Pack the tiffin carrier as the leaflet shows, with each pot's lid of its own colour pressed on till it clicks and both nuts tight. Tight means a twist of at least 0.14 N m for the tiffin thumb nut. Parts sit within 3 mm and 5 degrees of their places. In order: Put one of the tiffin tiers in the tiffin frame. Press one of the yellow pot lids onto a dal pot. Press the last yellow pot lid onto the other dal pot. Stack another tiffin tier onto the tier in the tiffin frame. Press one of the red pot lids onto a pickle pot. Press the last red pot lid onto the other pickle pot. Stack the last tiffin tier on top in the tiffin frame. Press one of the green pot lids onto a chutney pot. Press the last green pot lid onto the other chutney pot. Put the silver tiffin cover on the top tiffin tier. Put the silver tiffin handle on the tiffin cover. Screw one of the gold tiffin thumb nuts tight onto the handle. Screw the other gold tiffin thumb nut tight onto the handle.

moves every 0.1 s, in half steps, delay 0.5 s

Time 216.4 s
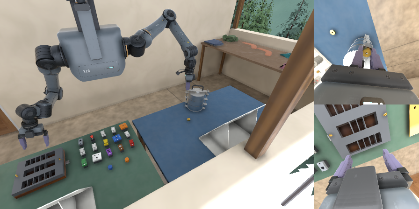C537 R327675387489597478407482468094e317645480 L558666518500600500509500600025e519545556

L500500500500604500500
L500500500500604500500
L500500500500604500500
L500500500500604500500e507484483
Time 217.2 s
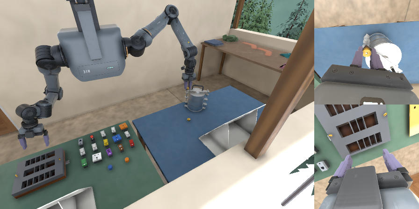C537 R327675387489597478407482468094e316645480 L558666518500600500600500503025e523537548

L500500500500604500500
L500500500499604498500
L498500501499604498500
L498500501500604500500
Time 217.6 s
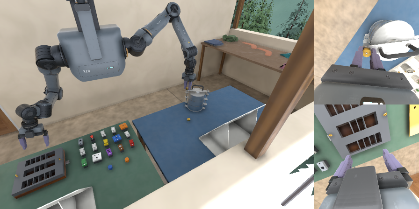C537 R327675387489597478407482468094e316645480 L558666518500600500578500437025e524534545

L498500501500604500500
L498500501500604500500
L498502501500606500500e507492481
L498502501500606500500
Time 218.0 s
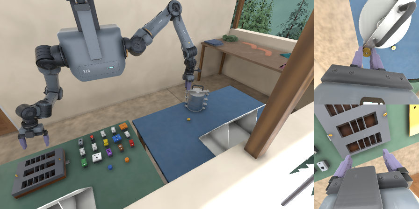C537 R327675387489597478407482468094e316645480 L558666518500600500509500400025e526531540

L498502501500604500500
L498502501500604500500
L498502501500604500500
L498502501500604500500
